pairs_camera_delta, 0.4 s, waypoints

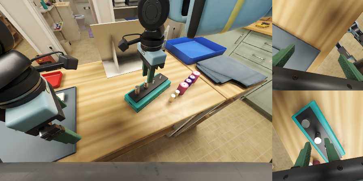R 46 -58 372, 0 64 77, -36 -72 59, 34. L -185 79 242, 0 64 77, 66 58 -47, 110. Base. Head 0 51. Camera 384, 0 -63 -77

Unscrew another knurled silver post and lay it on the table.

R: position x=+1 y=+3 z=+3 rotation rx=+0.0 ry=+0.0 rz=+0.1 grip=+3 | L: position x=+0 y=+0 z=+0
